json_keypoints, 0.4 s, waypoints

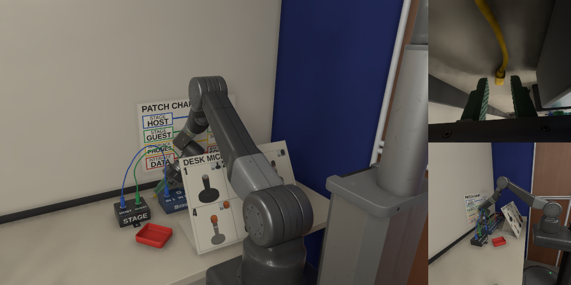R 689 83 21, 6 72 -70, -100 9 0, 27. Base. Camera -358 388 631, 83 -45 -34, -48 -88 1
{"arm": {"points": [681.0, -2.5, 104.9, 711.9, 81.3, 21.5, 665.4, 85.4, 21.4]}, "base": [0.0, 0.0, 0.000]}

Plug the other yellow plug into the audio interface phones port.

{"arm": {"points": [682.1, -2.6, 100.8, 711.8, 81.7, 17.3, 665.3, 85.3, 17.5]}, "base": [0.3, 1.0, 0.001]}
